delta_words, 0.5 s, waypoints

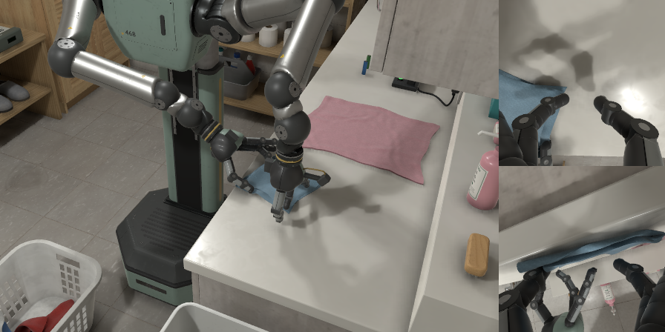R 51 833 1026, 76 54 -36, 54 -22 81, 81, tips 0 -50 145, 23 103 129, 0 49 147, -23 103 129. L 106 829 888, -1 100 -2, -40 -2 -92, 31, tips 0 25 145, 23 -102 129, 0 -24 148, -23 -102 129. Camera 1759, 2 62 79, 100 -3 0

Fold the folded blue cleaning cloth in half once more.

R down 1 tipaway 0 open 2t500499499i500500500m500500500r500499501 L left 26 up 29 away 21 close 1t500500500i500500500m500500499r500500500
